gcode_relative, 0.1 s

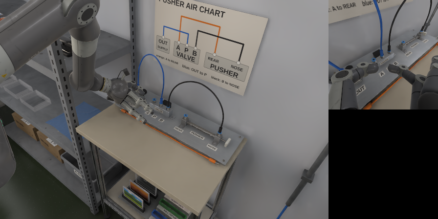R 693 148 119, 83 -27 -49, -37 -92 -12, 22, tips 0 -24 158, 30 124 157, 0 22 160, -30 125 157. Camera 207 -579 752, 50 60 -63, 79 -61 5

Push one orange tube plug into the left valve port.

G91 G1 X-9.8 Y5.2 Z2.9 A2.5 B3.4 C-3.2 S22.0
